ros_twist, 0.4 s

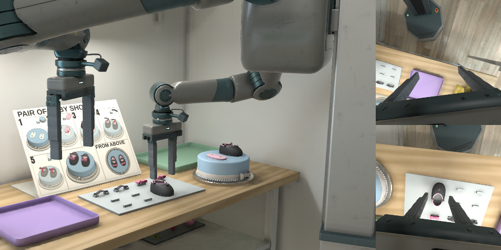R 477 -355 76, -1 -1 -100, 44 90 -2, 67. L 504 137 265, 0 0 -100, 0 100 0, 128. Base. Camera -131 1167 549, 32 -93 -19, -94 -33 2

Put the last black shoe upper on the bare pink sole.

right_twist: {linear: {x: -0.002, y: -0.001, z: -0.082}, angular: {x: 0.00, y: 0.00, z: 0.00}}
right_gripper: {position: 0.067}
left_twist: {linear: {x: 0.000, y: 0.000, z: 0.000}, angular: {x: 0.00, y: 0.00, z: 0.00}}
left_gripper: {position: 0.128}
cmd_vel: {linear: {x: 0.000, y: 0.000}, angular: {z: 0.000}}
